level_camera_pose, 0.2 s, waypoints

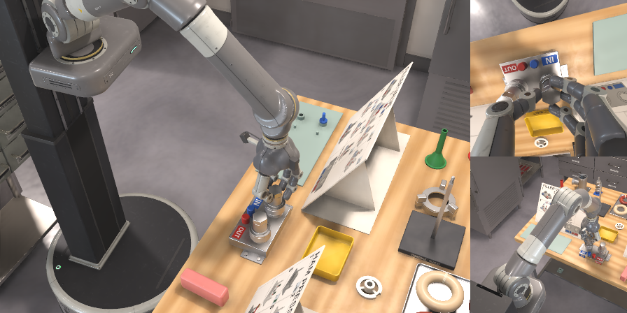R 59 1086 968, 0 100 0, 67 0 75, 32, tips 0 -24 176, 30 10 174, 0 32 179, -30 11 174. Camera 1206, -3 70 71, 100 4 0
R515772492500600500567500575032t500500500i500500500m500500500r500500500

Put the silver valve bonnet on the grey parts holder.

R515772493500600500526500597017t500519493i500499500m500480494
